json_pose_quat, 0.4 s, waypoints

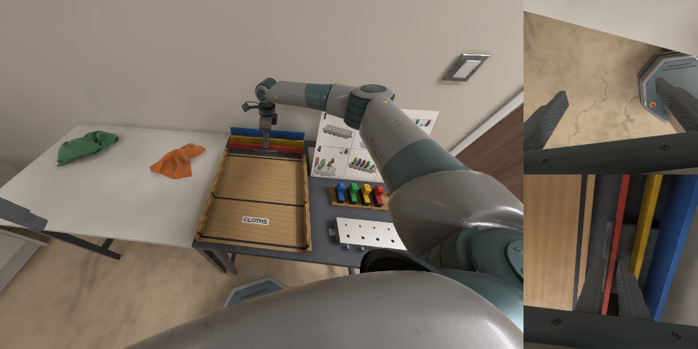R 732 -213 45, 0 0 -100, 93 -38 0, 19. L 396 467 263, 0 0 -100, 0 -100 0, 128. Base. Head -16 52. Camera 127 -19 621, 59 -17 -79, -27 -96 0
{"right": {"position": [0.732, -0.213, 0.045], "rotation": [0.000, -0.830, -0.558, 0.000], "gripper": 0.019}, "left": {"position": [0.396, 0.467, 0.263], "rotation": [0.000, 1.000, 0.000, -0.001], "gripper": 0.128}, "base": [0.000, 0.000, 0.000], "head": [-0.278, 0.908]}

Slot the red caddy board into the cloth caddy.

{"right": {"position": [0.733, -0.215, 0.024], "rotation": [-0.001, -0.830, -0.557, -0.002]}, "left": {"rotation": [0.000, 1.000, 0.000, 0.000]}, "base": [0.000, 0.000, 0.001], "head": [-0.277, 0.908]}
